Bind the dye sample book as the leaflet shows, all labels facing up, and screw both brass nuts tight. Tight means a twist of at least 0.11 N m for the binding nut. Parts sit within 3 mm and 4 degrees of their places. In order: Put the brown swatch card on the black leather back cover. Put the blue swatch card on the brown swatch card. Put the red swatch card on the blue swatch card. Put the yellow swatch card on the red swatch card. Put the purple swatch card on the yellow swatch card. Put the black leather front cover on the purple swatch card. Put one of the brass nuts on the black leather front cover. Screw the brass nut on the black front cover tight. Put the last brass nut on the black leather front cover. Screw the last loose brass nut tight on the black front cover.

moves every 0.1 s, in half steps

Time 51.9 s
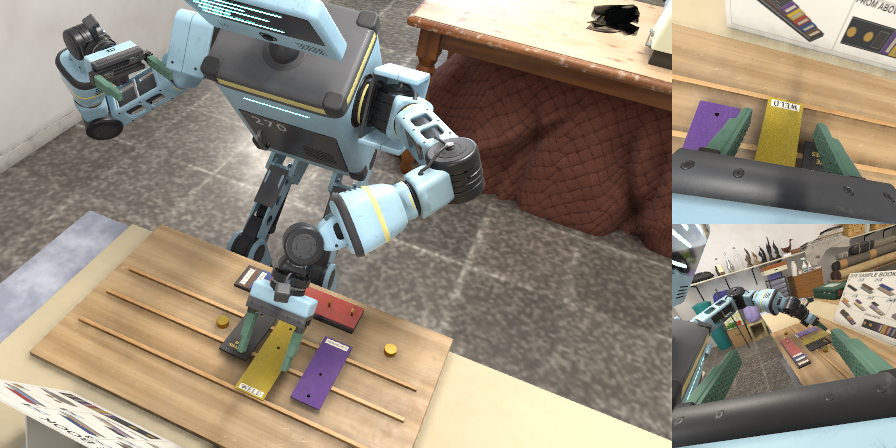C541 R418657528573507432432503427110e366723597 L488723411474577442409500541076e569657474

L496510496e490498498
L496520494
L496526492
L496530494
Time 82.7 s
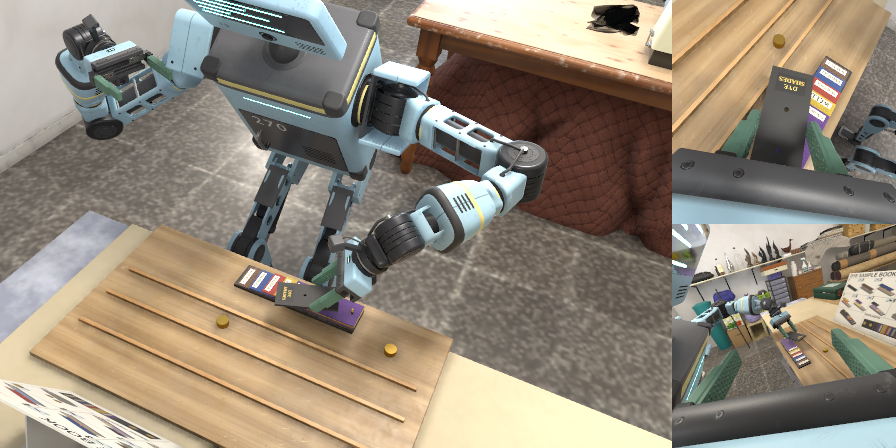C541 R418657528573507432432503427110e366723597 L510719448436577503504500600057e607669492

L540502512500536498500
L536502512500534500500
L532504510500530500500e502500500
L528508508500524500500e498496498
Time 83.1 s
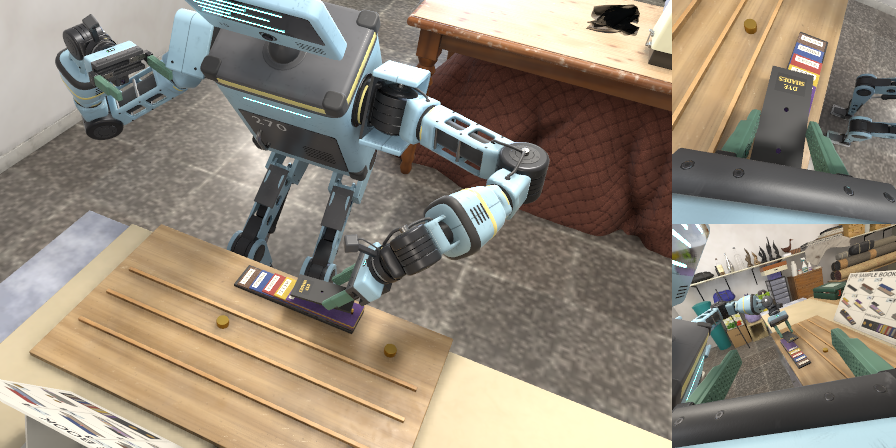C541 R418657528573507432432503427110e366723597 L518720451440577519531500595057e608670492

L522510506500520500500
L516516504500516500500
L512518502500512500500
L508518502
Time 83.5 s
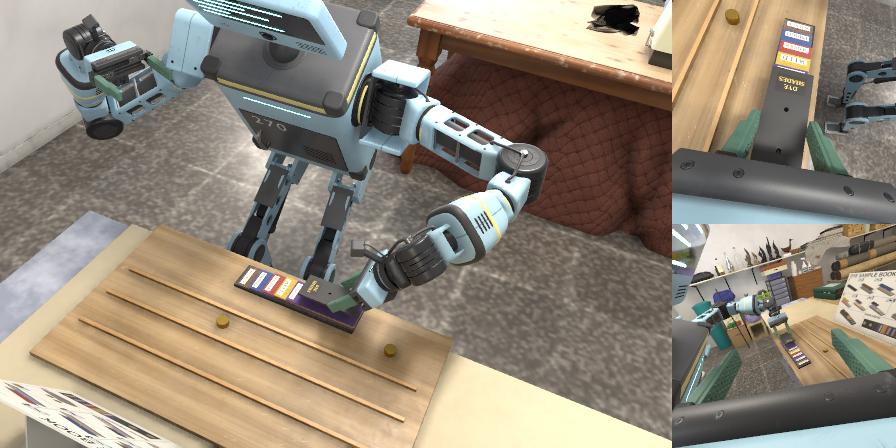C541 R418657528573507432432503427110e366723597 L522723451442577526541500591057e608670492

L504514500
L500508500
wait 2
L500500500
hold
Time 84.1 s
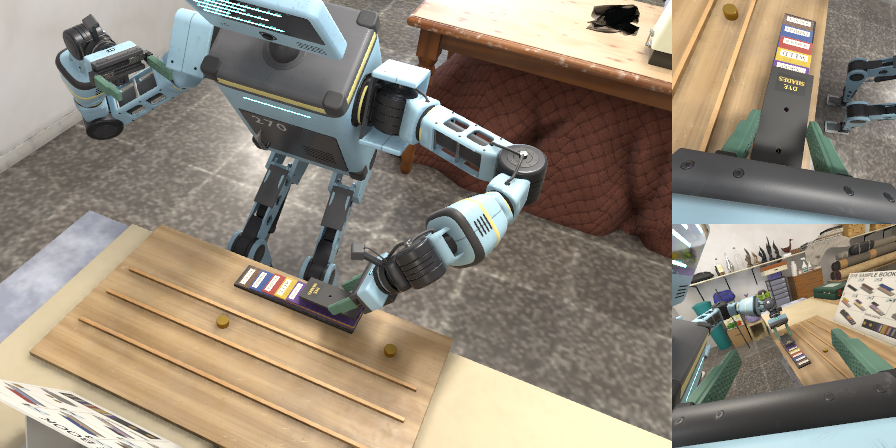C541 R418657528573507432432503427110e366723597 L522725451442577526541500591057e608671492

hold
L502502498
hold
L500504498
L500506500
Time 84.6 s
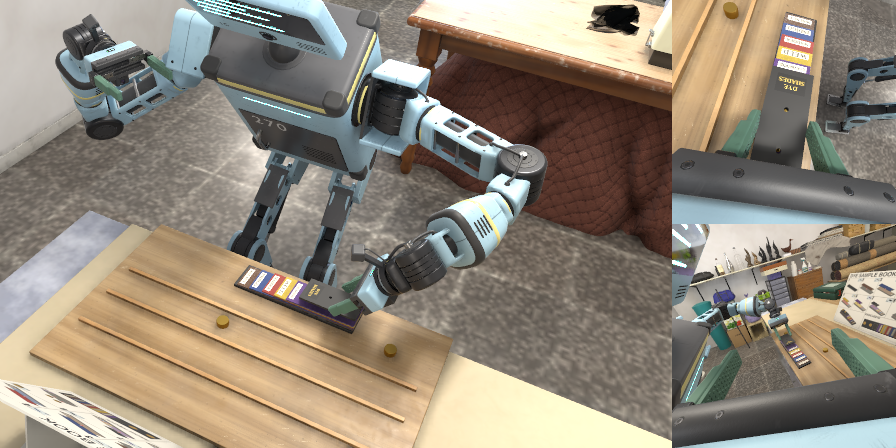C541 R418657528573507432432503427110e366723597 L522725451442577526541500591057e607671492

L500508500
L500508500
L500510500
L500512500
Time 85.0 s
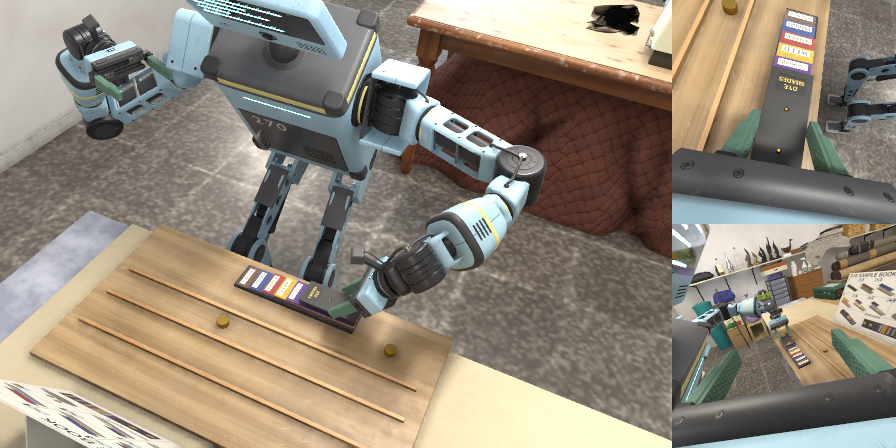C541 R418657528573507432432503427110e366723597 L522727451442577526541500591057e607672492

L500510500
L500508500
L500506500
hold
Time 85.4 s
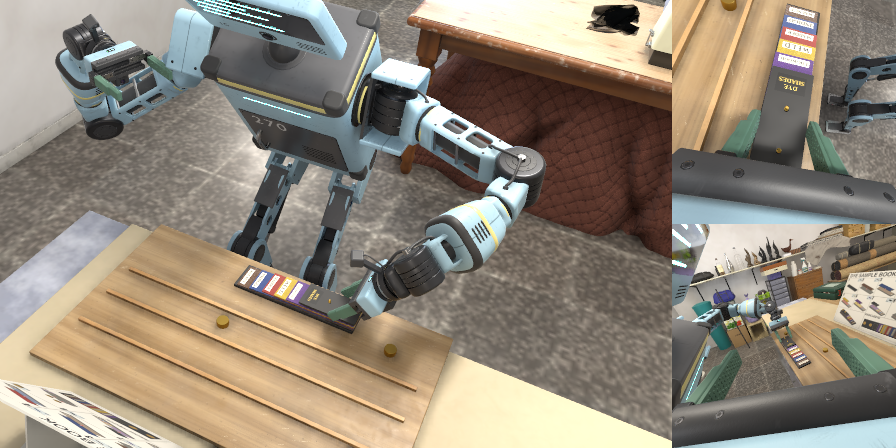C541 R418657528573507432432503427110e366723597 L522729451442577526541500591057e607672491

hold
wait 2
L500498500500500500519
hold
hold
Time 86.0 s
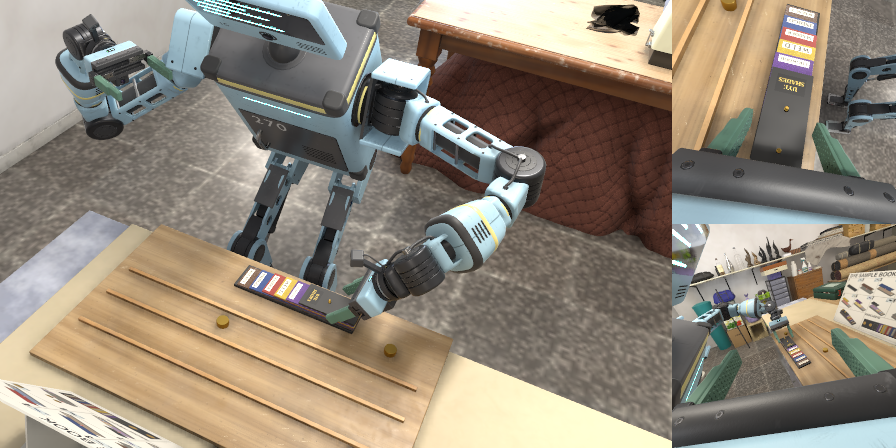C541 R418657528573507432432503427110e366723597 L522729451442577526541500591076e607672491

hold
L500498500
L502488500
L502474500500500498500
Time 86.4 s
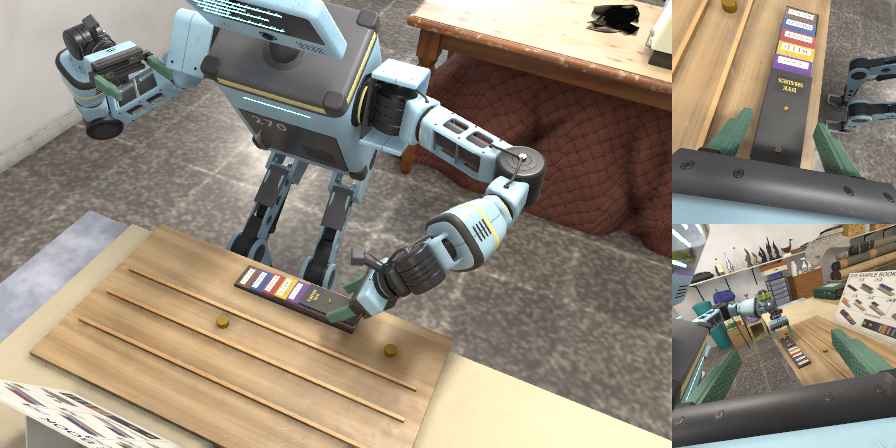C541 R418657528573507432432503427110e366723597 L522727451442577526541500591076e607672492

L504468496498496496500
L506468492498490494500
L512472488496480490500
L518478484494474484470
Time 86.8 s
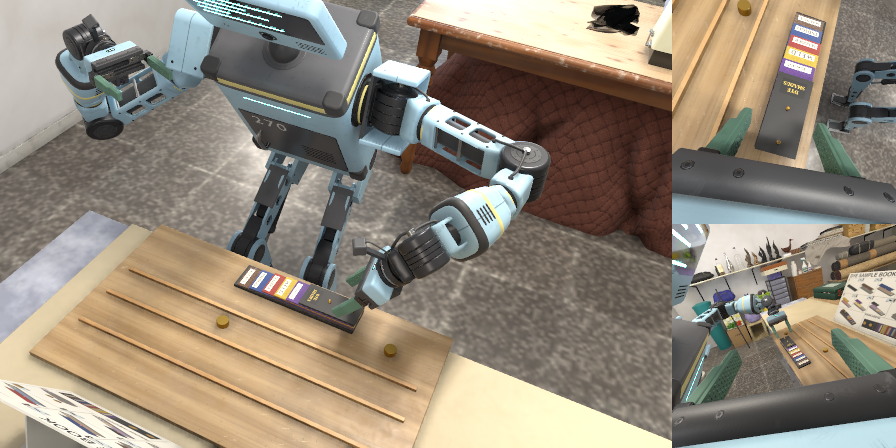C541 R418657528573507432432503427110e366723597 L524721449445581518531500595075e609670493

L524482480494472482500
L526486476496470480500
L530492474498468480500
L532494474498468480500
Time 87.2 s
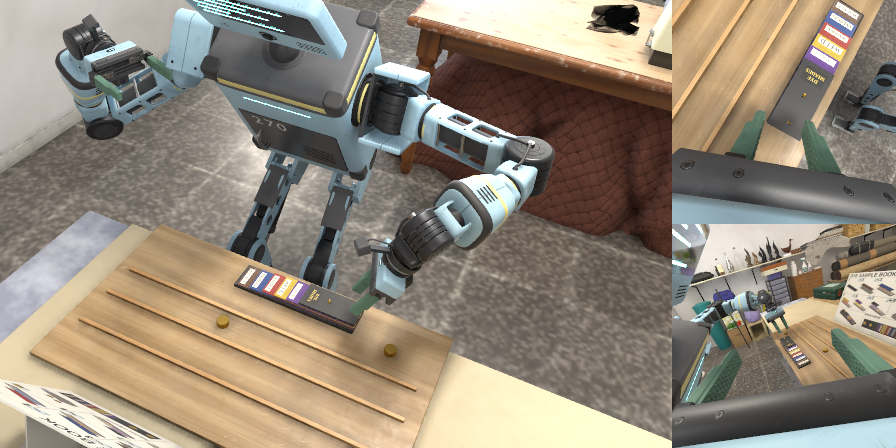C541 R418657528573507432432503427110e366723597 L530718444455589504509500600046e611668495

L534498476498470480500e498484502
L534502476500470480500
L534502476502468480500
L534504474502468478500
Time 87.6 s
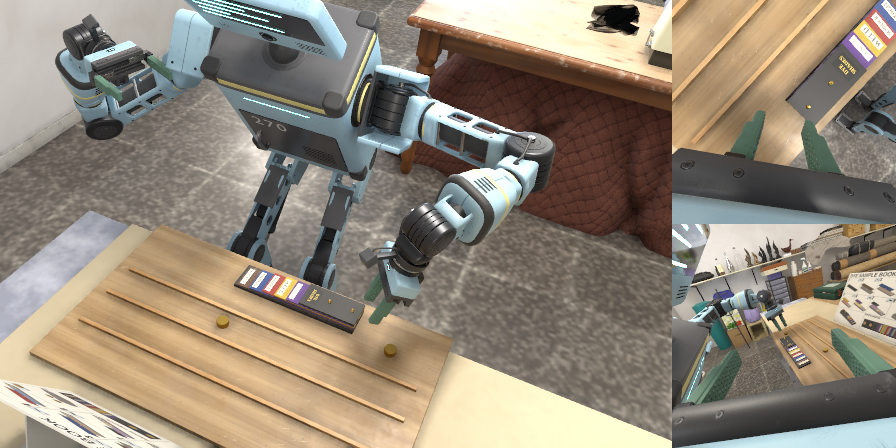C541 R418657528573507432432503427110e366723597 L538718439469595495485500599046e610665495

L534504476504470478500
L534504478506470480500
L534506478506468482500
L532508480506470482500
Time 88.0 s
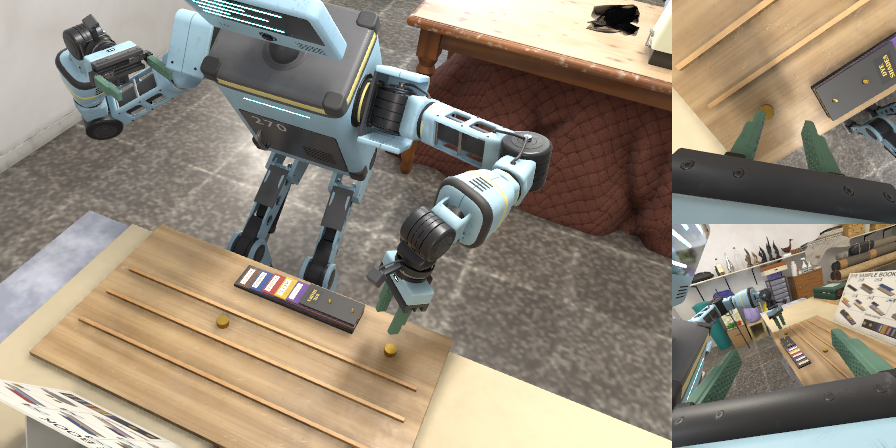C541 R418657528573507432432503427110e366723597 L545719434484599494463500593046e608664493

L528510482506474482500
L526512486506476484500e486506486
L520514488506478488500e486508486
L516516492506480490500e486500488
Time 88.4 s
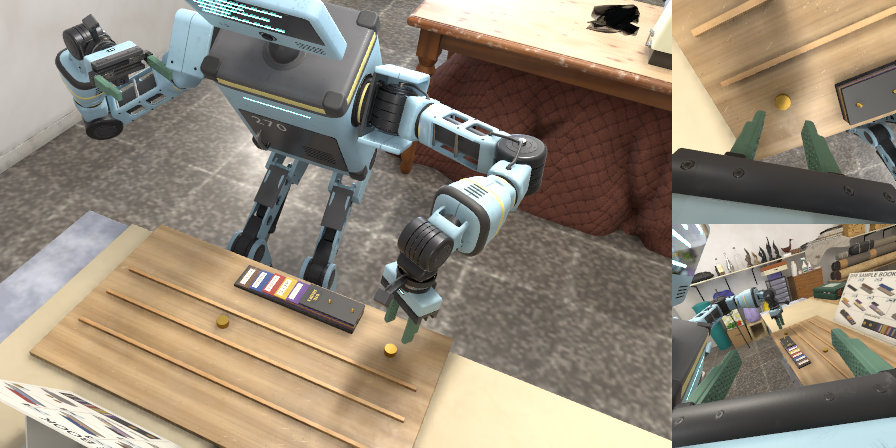C541 R418657528573507432432503427110e366723597 L550722431496600497447500585046e605664490

L510514494506484490500
L506514496504488492500
L504518498502494496500
L504518500
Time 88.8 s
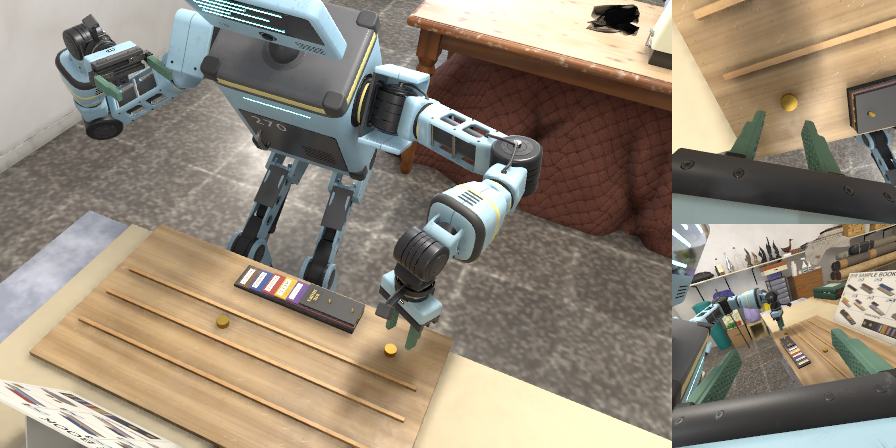C541 R418657528573507432432503427110e366723597 L551725430500600500441501581046e602664488

L502512500
L500504500500500500500
hold
hold
L492508498500500500492
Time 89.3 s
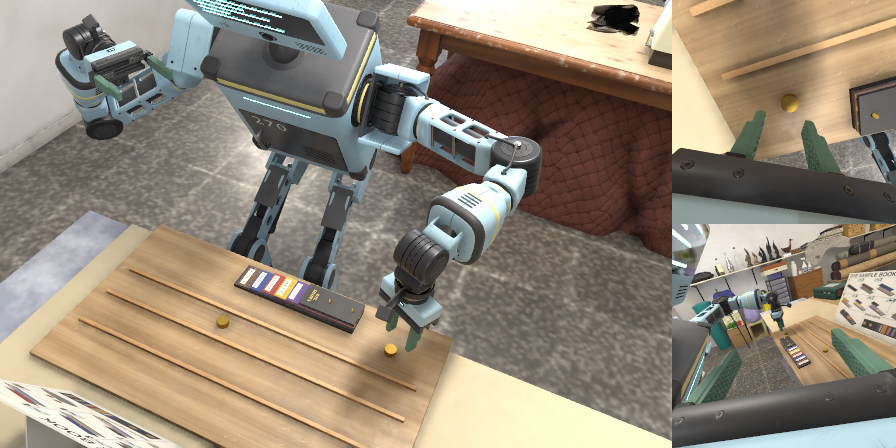C541 R418657528573507432432503427110e366723597 L552726430500600500441501581046e602664488

L486516496
L484520494
L488522496
L492522498
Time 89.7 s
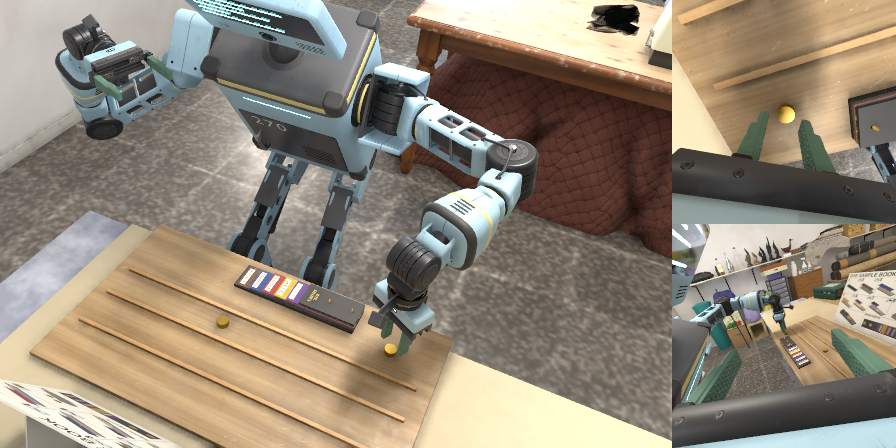C541 R418657528573507432432503427110e366723597 L549730429501600500441500581038e600665486

L496520498
L498516500
L498514500
L498510500
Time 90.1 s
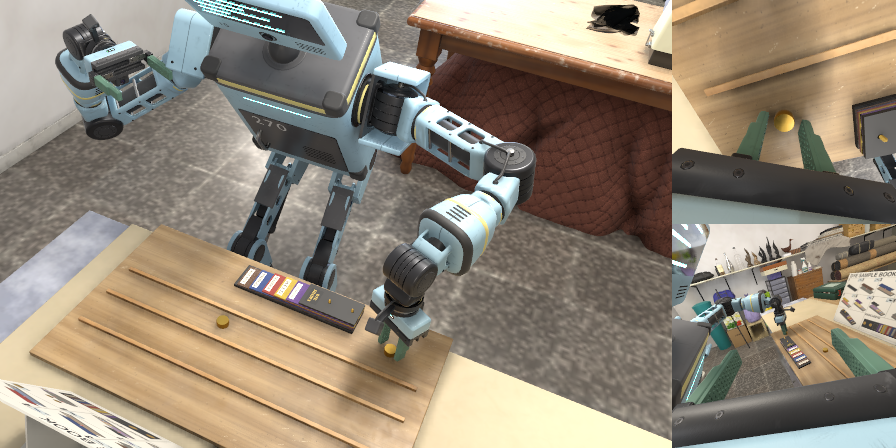C541 R418657528573507432432503427110e366723597 L548734429501600500441500581038e599666486

L500506500
hold
L502502500
L500502500500500500462
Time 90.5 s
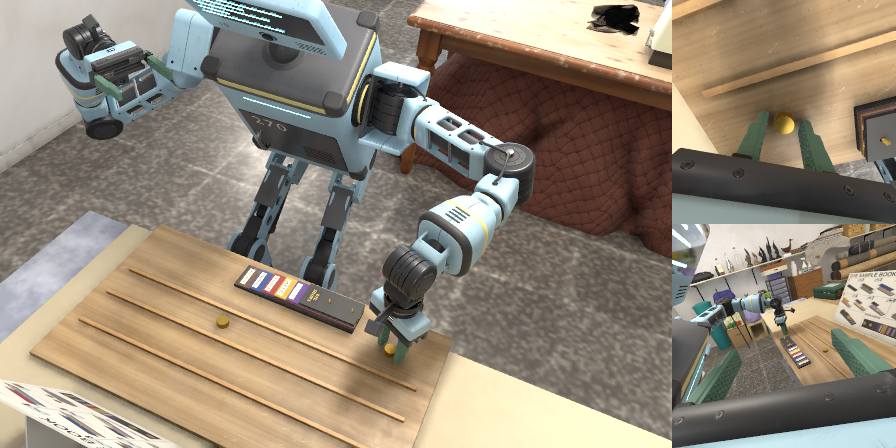C541 R418657528573507432432503427110e366723597 L548735429500600500441501581038e599667486

hold
hold
hold
hold
hold
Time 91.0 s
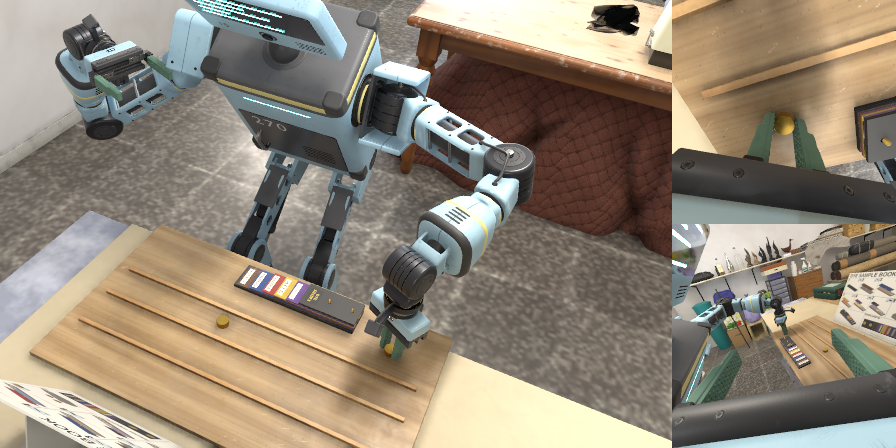C541 R418657528573507432432503427110e366723597 L548735429500600500441501581024e599667486

R488500492502500502500 L500484500
R476498484504500504500 L500468500500498500500
R462498474504500506500 L498450502500492500500
R454504462506500508500 L494440506502484500500
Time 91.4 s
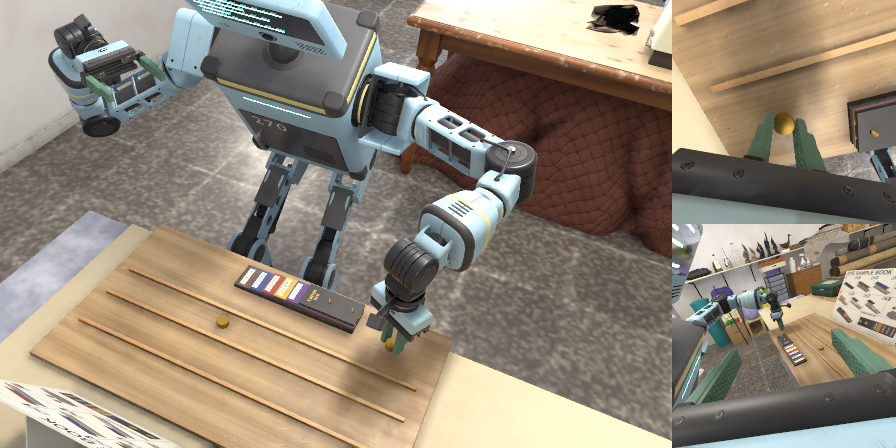C541 R413656525573510432432503427110e364720596 L548729429500600500439501579024e600665486

R460516444508500510500 L474440524502476500500e498472504
R475528426512500512460 L452446544500472500500
R507544422512500514460 L436466559500470500500
R541558426512502514460e504496456 L427488567502468500500
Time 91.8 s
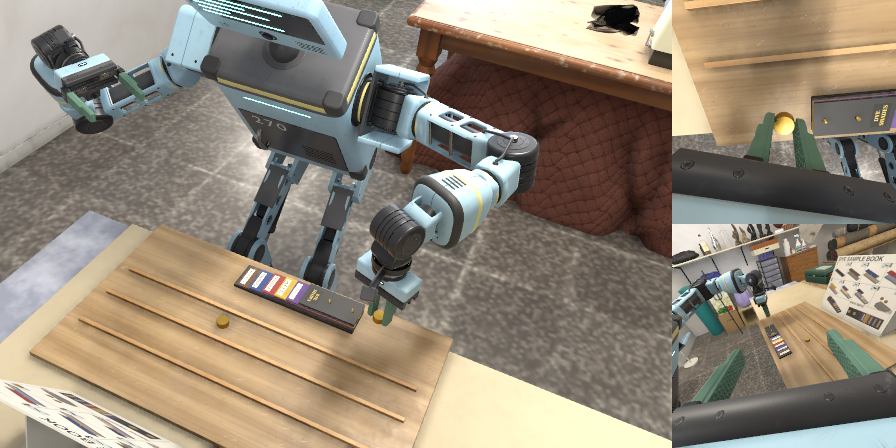C541 R409662511572521434432503427093e362714590 L539718438500600500424501565024e599660486

R564564437512502514460e510504454 L431500565502470500500
R574562447512500514460e514502452 L436502561500474500500
R578560455512500516460e516502450 L446502552500478502500
R584560457512500516466 L452506544502480502500
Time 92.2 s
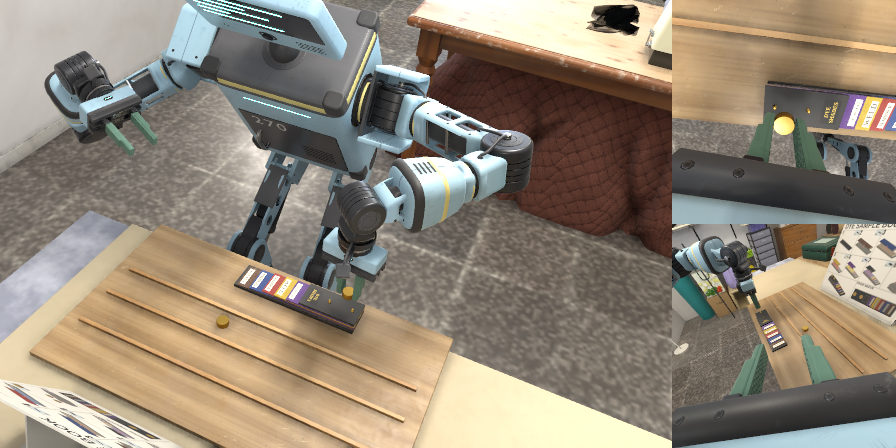C541 R421674499569533436432502427043e365715579 L526718450501600499414501551024e595658484

R586562457512502514500 L464514534502484500500
R584560459512502514500 L476520524500488500500
R584560461512500514500 L488520514500492502500e494496498
R584560461512500514500 L496516506e494498498
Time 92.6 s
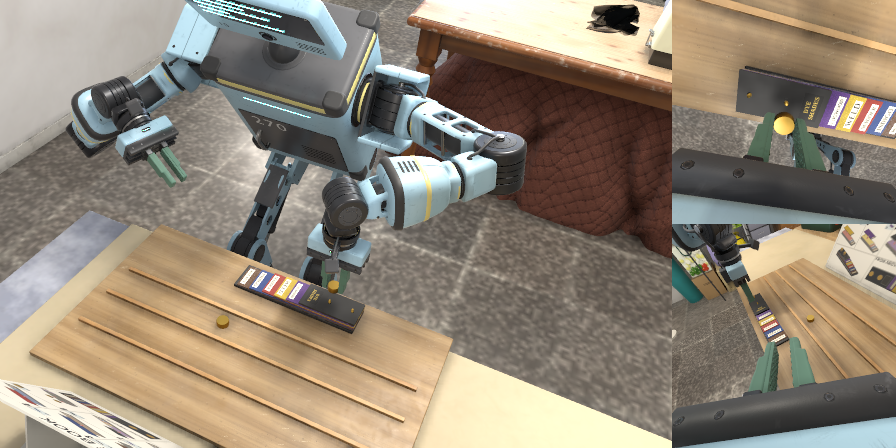C541 R439687490565547439431502428016e372716566 L520721456500600500409500541024e592657482

R584560459512500514500 L498508500
R582560459512500514500 L500504500500500500500
R582562461512500514500
R578562461512500514500 L500500500
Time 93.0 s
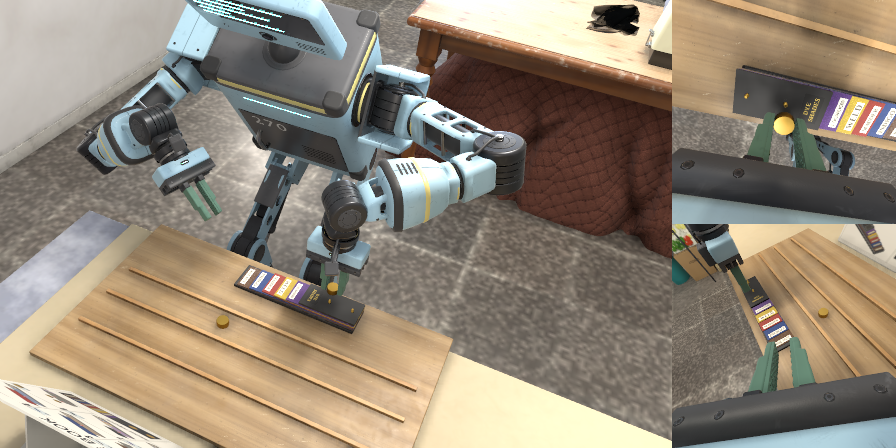C541 R459702479559560445431501427016e383717552 L519723456500600500408500540024e591658482

R572564463512500514500
R566564469512500514500
R556560472510500512500
R546556478508500510500
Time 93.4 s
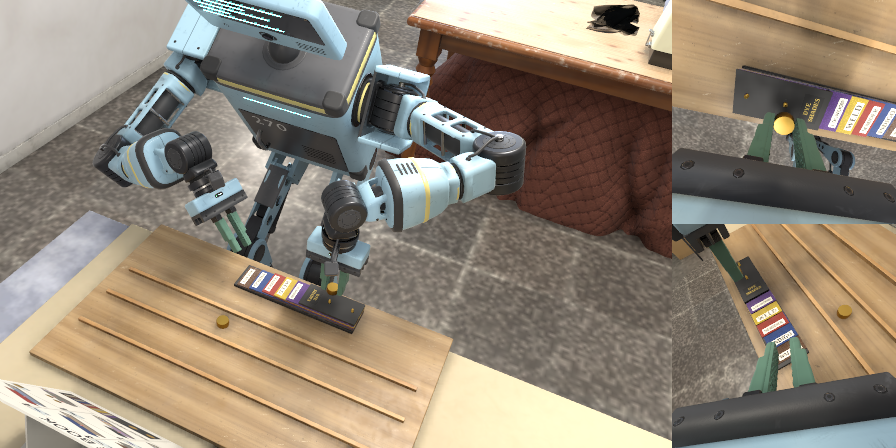C541 R473716472552570451431500427016e395717542 L519723456500600500408500540024e591658482

R534554484506500508500
R522550490506502506500
R512542494
R506534498
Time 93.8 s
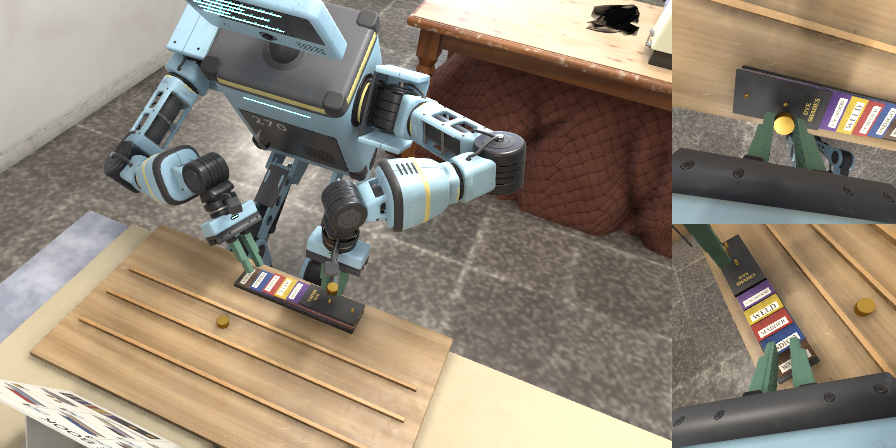C541 R478727469548574454431500428016e400720541 L519723456500600500408500540024e591658482

R500526500
R498518500
R500514500
R500512500
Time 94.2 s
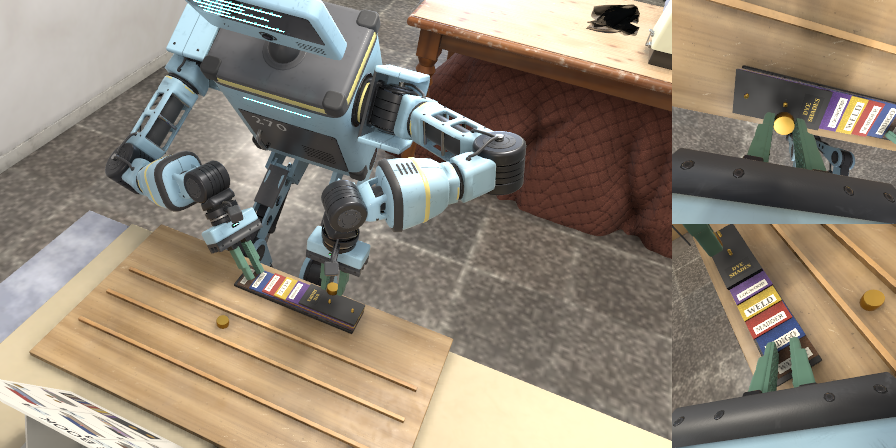C541 R478731469548574454431500428016e400722542 L519723456500600500408500540024e591658482

R500512500
R500516500
hold
hold
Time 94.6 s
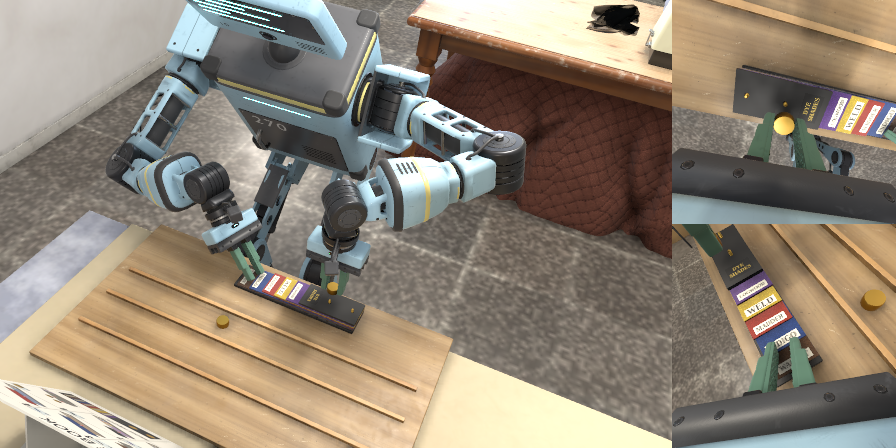C541 R478731469549573453431500428016e400722543 L519723456500600500408500540024e591658482

L496500490
L494502480
L494506480
L496510486
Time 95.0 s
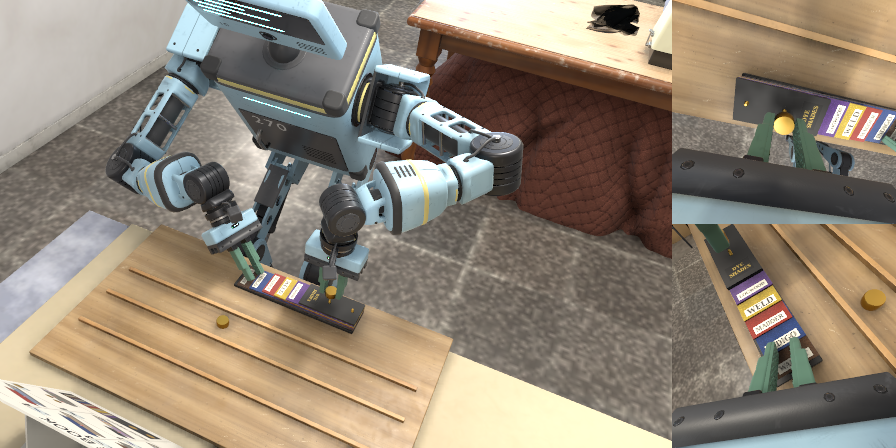C541 R478731469549573453431500428016e400722543 L518724454500600500408500540024e590658481

L498510492
L500510498
L500508500
L500506500
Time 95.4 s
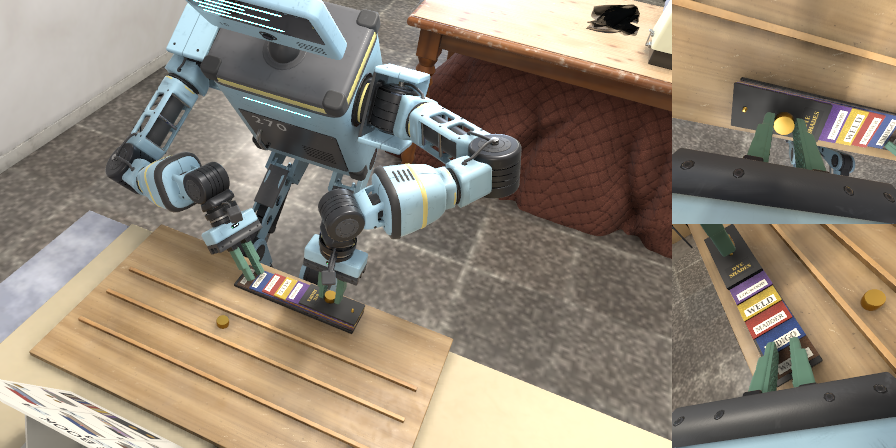C541 R478731469549573453431500428016e400722543 L518726453500600500408500540024e589659481

L500506498
L500506498
L500508500
L500508500
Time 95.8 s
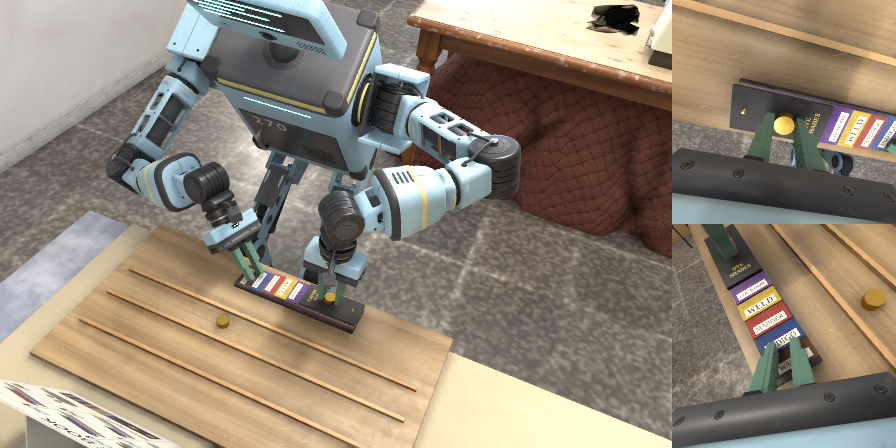C541 R478731469549573453431500428016e400722543 L518727453500600500408500540024e589659481

hold
L500502498
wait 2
L500502498500542500500
L500502498500586500500e500500500
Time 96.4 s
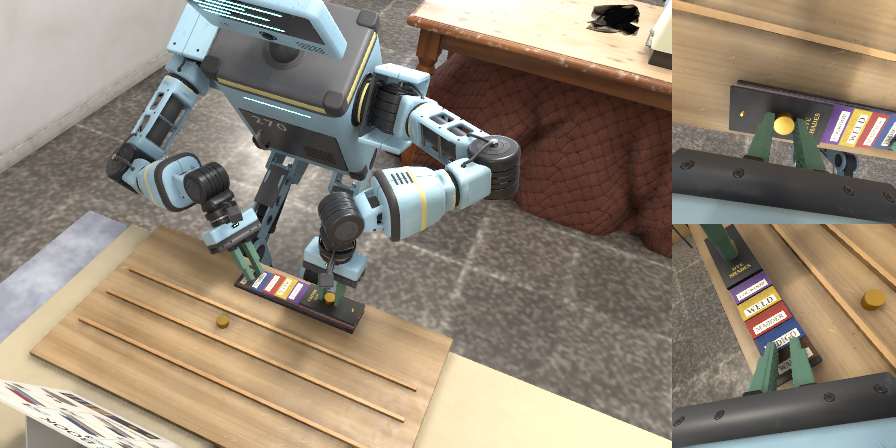C541 R479731469549573453431500428016e400722543 L518727453500600500414500551024e589660481

L500502498500604500500
L500502498498606500500
L500502498498606500500
L500502498500606500500e502504500
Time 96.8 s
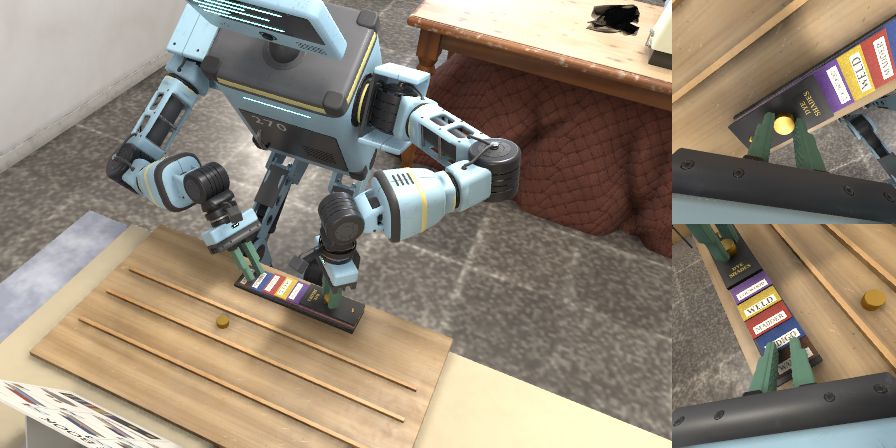C541 R479731469549573453431500428016e400722543 L518727453500600500474500597024e589661480

L500502498498606500500
L500502500498606500500
L500502500498606500500e500502500
L500502500498606500500
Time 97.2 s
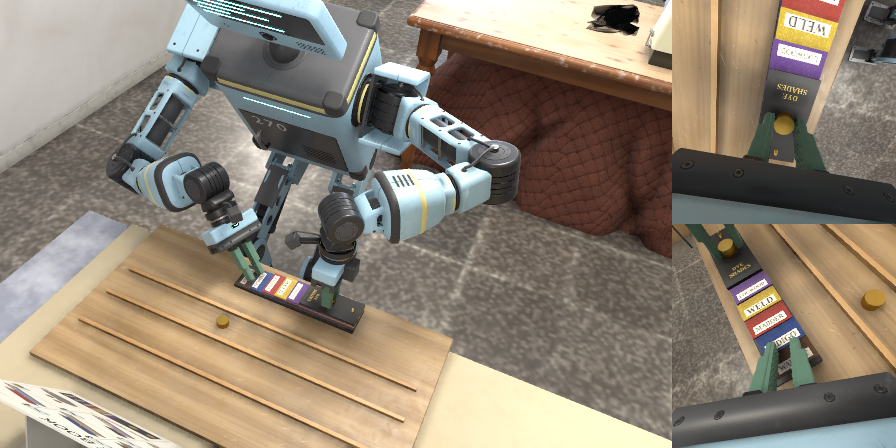C541 R479731469549573453431500428016e400722543 L518727453500600500550500587024e589662480

L500502500498606500500
L500502500500606500500e502504500
L500502500500604500500
L500502500500604500500
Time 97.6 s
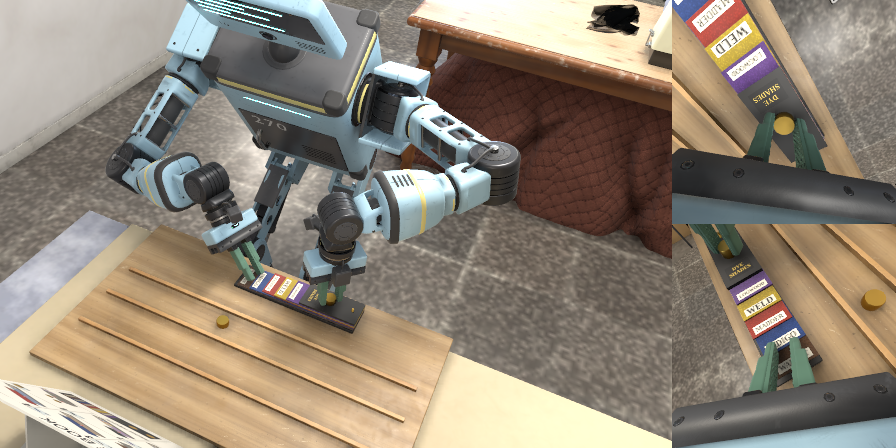C541 R479731469549573453431500428016e400722543 L518727453501600500596499526024e590663480

L500502500500604500500e500502500
L500502500500606500500
L500502500500606500500
L500502500500602500500e500504500
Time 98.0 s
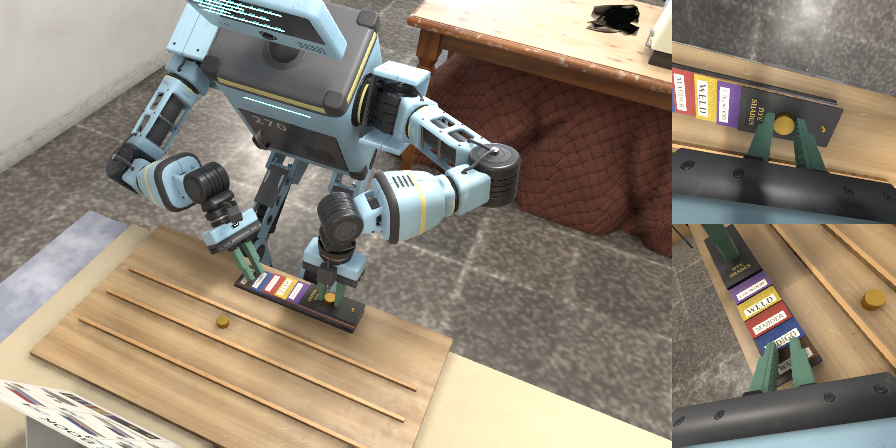C541 R479731469549573453431500428016e400722543 L518727453501600500587499451024e590664480

L500502498500588500500
L500502498500572500500
L500502498500548500500
L500502498500526500500
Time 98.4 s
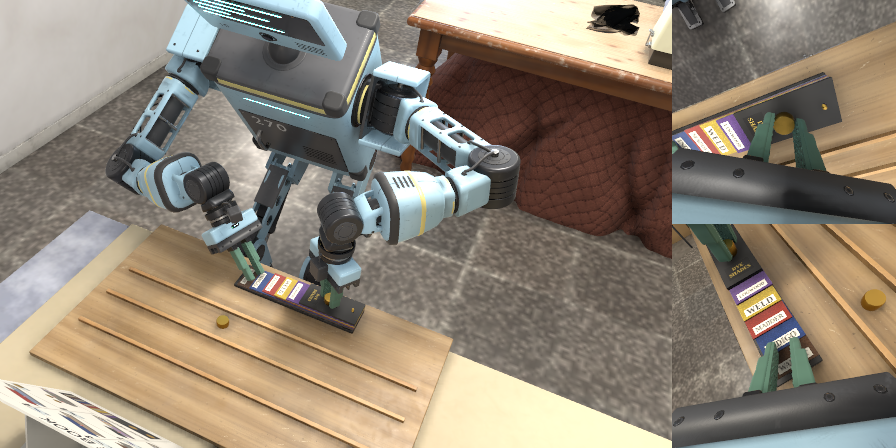C541 R479731469549573453431500428016e400723543 L518727453501600500550500413024e590665480

L500502498500512500500
hold
hold
L500502498500500500515
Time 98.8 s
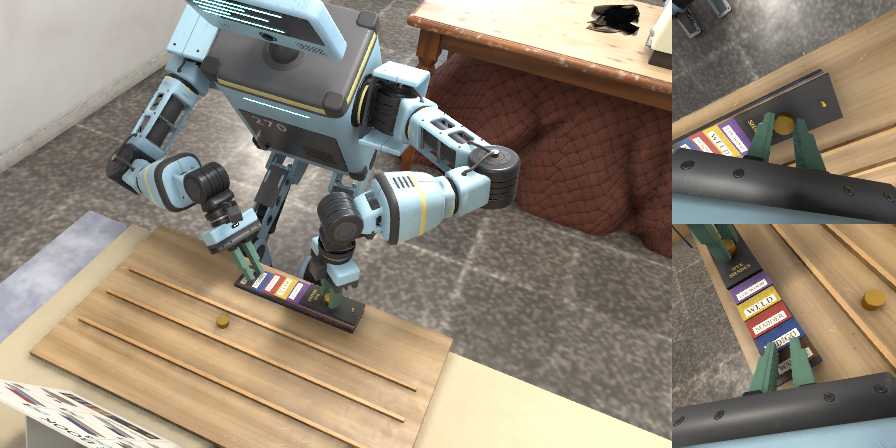C541 R479731469549573453431500428016e400723543 L518727453501600500545500411024e590665480

L500502498500500500509
hold
hold
L500500500500492500500
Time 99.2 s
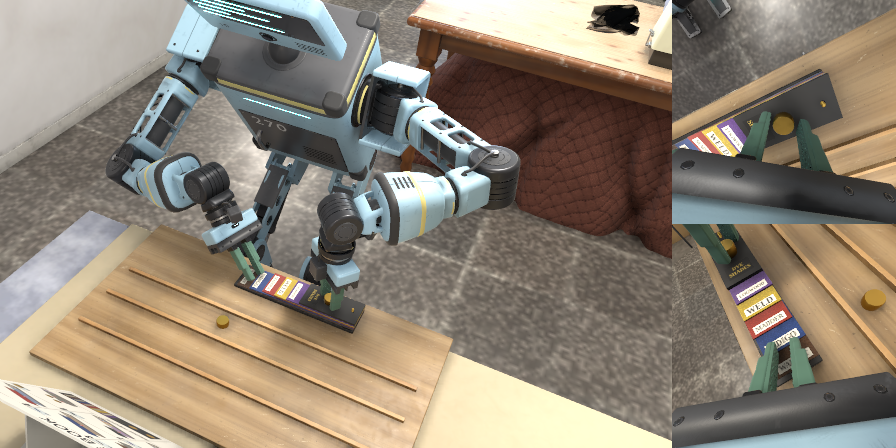C541 R479731469549573453431500428016e400723543 L518728453501600500545500411033e590665480

L500500500500456500500e502492502
L500500500500416500500
L500502500500396500500
L500502500500394500500e502494502
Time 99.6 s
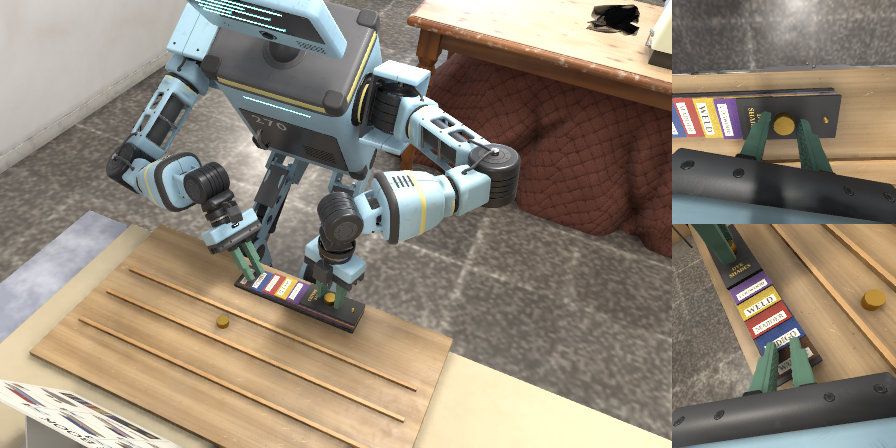C541 R479731469549573453431500428016e400722543 L518728453501600500583499445033e590664480

L500500498500394502500
L500500498502392502500
L500502500502392500500e498496500
L500500500500392500500
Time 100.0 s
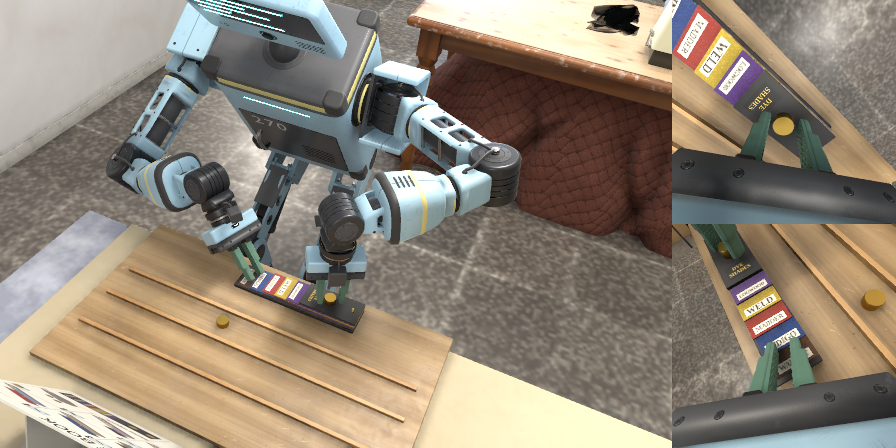C541 R479731469549573453431500428016e400722543 L518728453500600500598500521033e590663480

L498500500500394500500
L500500498502394500500e496490500
L500502498502394500500
L500500498500394500500
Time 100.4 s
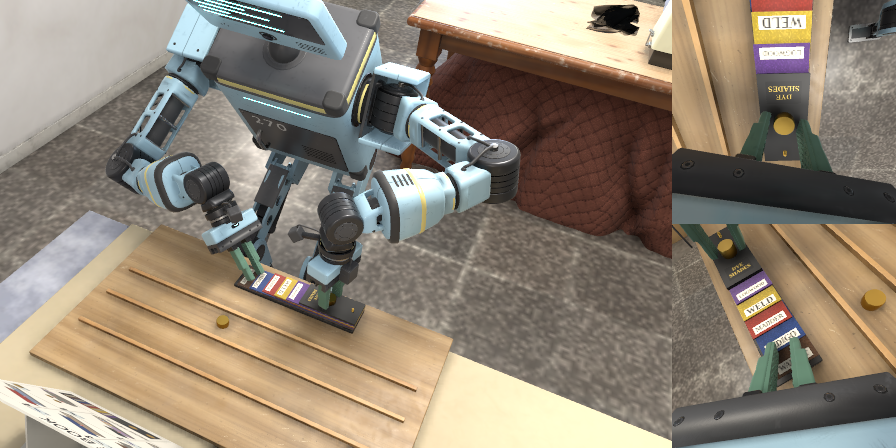C541 R479731469549573453431500428016e400722543 L518728453500600500554499584033e589661480

L500502500500392500500
L500500500500392500500e502494502
L500500500500392500500
L498500498500394500500
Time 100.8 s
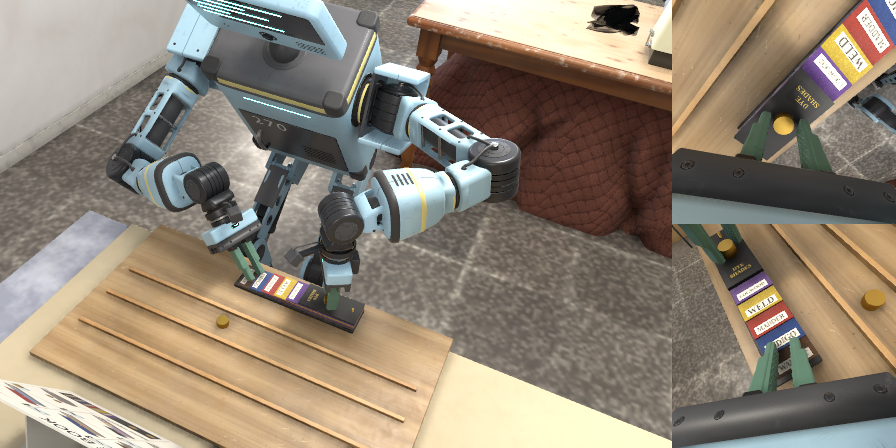C541 R479731469549573453431500428016e400722543 L518727453500600500477500597033e589661480

L500502498500392500500e496492500
L500502498500392500500
L500500500500392500500
L500500500502394500500e496492500
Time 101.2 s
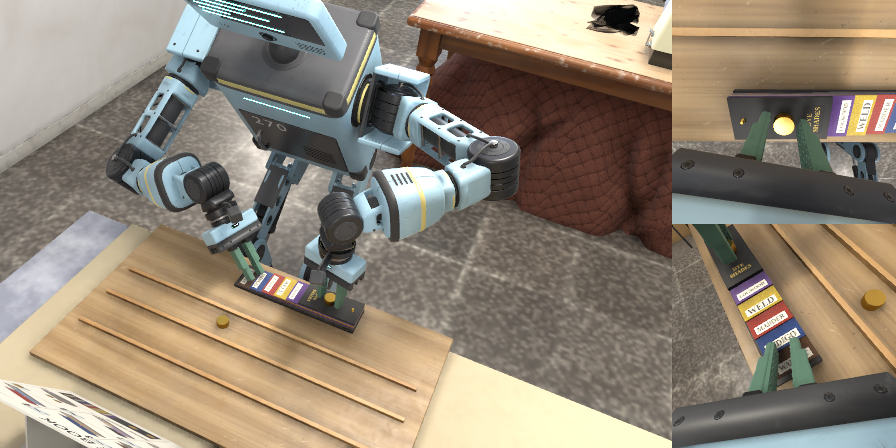C541 R479731469549573453431500428016e400723543 L518728453501600500414501552033e589660480

L500502498502394500500
L498500498500394500500
L500502500500392500500e502494502
L500500500500392500500
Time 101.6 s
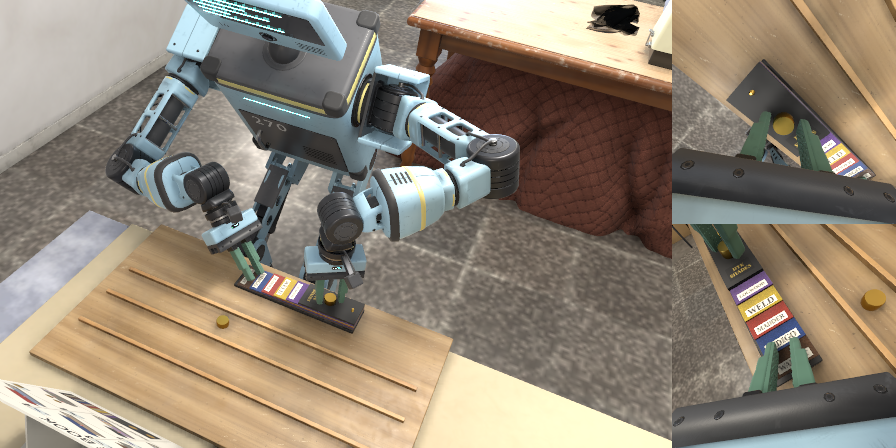C541 R479731469549573453431500428016e400723543 L518728453500600500403500475033e589658481

L500500498500394500500
L500500498500394500500e496492500
L500502498502392500500
L500502500502394500500
